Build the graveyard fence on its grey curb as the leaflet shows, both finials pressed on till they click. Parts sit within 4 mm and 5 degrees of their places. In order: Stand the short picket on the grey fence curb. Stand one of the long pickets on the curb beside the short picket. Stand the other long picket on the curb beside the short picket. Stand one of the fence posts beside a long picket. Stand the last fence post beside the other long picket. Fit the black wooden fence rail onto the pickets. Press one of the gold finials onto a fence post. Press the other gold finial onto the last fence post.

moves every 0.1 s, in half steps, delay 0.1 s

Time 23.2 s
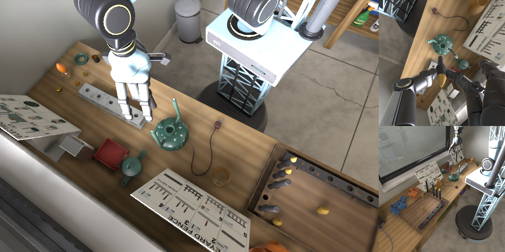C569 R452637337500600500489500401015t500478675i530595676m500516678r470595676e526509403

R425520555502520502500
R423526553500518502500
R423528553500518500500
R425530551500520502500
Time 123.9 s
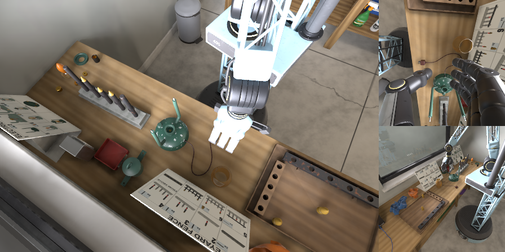C569 R523672309497600497449496414045t500464675i530533677m500533678r470533677e534512384

R593524475t500499500
R593526477
R593524477
R593524477
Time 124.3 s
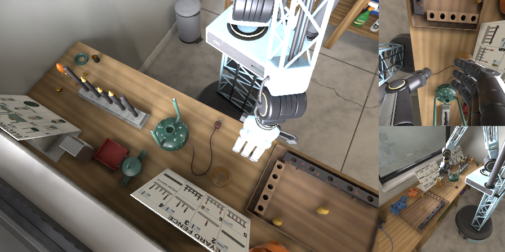C569 R542677303497600497449496414050t500463676i530535678m500535678r470535678e539515375

R595524477
R595526477
R592528479
R588528478
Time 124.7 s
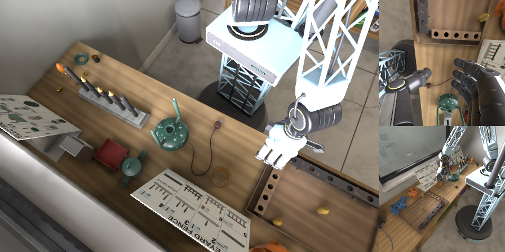C569 R562683298497600497449496414049t500463676i530535678m500535678r470535678e546518366

R588530480
R588530478
R588534480
R588536480
